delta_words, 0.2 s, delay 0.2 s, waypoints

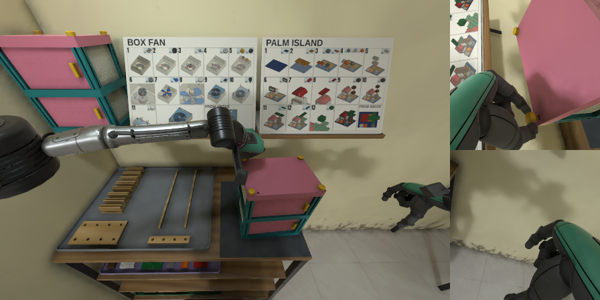R 504 423 255, -7 100 2, 27 0 96, 49, tips 15 3 125, 15 90 125, 6 43 74, -10 40 66, -21 39 60. L 65 329 386, -16 86 49, -95 0 -31, 6, tips 15 -32 124, 15 -61 126, 6 -44 68, -10 -41 60, -22 -40 54. Base. Head -6 36. Camera 1424, 0 61 79, 100 0 0

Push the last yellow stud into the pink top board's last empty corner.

R right 1 close 1t500500500i500500500m500500500r500500500l500500500 L down 4 tipaway 0 close 6t500496499i500504499m500500499r500500500l500500500 B500500500
